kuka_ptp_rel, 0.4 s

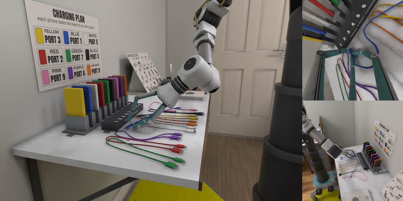R joints 47 34 -122 100 -21 -68 -60, 480 -66 22, 73 7 -68, -68 -6 -73, 13, tips 0 -26 200, 5 3 200, -5 3 199. Torso joints 521. Base. Camera 214 562 286, 30 -92 -25, -95 -30 -2

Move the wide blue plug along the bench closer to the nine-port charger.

PTP_REL {A1 0.09, A2 -0.06, A3 0.08, A4 -0.27, A5 0.13, A6 0.28, A7 -0.01}
GRIP(13.0)
